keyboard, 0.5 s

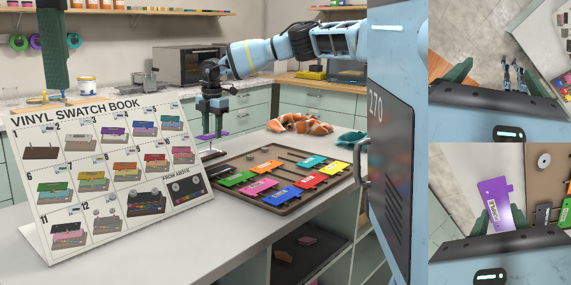R -8 346 1191, 0 100 -1, 71 0 -71, 47. L -165 49 307, 0 100 0, 19 0 98, 110. Base. Camera 434, 0 30 95, 100 0 0

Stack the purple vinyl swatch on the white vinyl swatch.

R> a20 f12 w2 x10
